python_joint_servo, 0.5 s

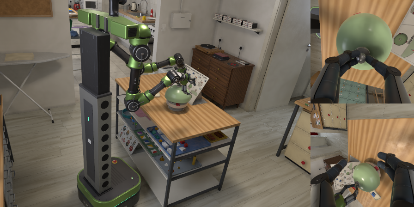R joints 27 -11 142 25 -55 155, 499 -360 328, 61 -12 -78, -79 0 -62, 72, tips 0 -45 146, 12 44 147, -12 44 147. L joints -32 43 68 -16 -78 -153, 658 -112 246, -7 0 -100, 99 -7 -7, 13, tips 0 15 144, 12 -13 145, -12 -16 146. Torso joints 718. Base. Camera -928 -1407 1093, 63 62 -47, 73 -68 9
right.servo_j([0.463, -0.194, 2.474, 0.443, -0.969, 2.703])
right.gripper.move(0.072)
right.move_thumb(0.000, -0.045, 0.146)
right.move_index(0.012, 0.044, 0.147)
right.move_middle(-0.012, 0.044, 0.147)
left.servo_j([-0.561, 0.744, 1.188, -0.283, -1.369, -2.673])
left.gripper.move(0.013)
left.move_thumb(0.000, 0.015, 0.144)
left.move_index(0.012, -0.013, 0.145)
left.move_middle(-0.012, -0.016, 0.146)
torso.move(0.718)
base.move(0.000, 0.000, 0.000)

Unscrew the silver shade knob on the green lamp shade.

right.servo_j([0.465, -0.193, 2.471, 0.445, -0.969, 2.701])
right.move_thumb(0.000, -0.046, 0.146)
left.servo_j([-0.602, 0.976, 0.746, -0.624, -1.862, -1.410])
left.gripper.move(0.000)
left.move_thumb(0.000, -0.010, 0.132)
left.move_index(0.012, 0.004, 0.138)
left.move_middle(-0.012, 0.007, 0.136)
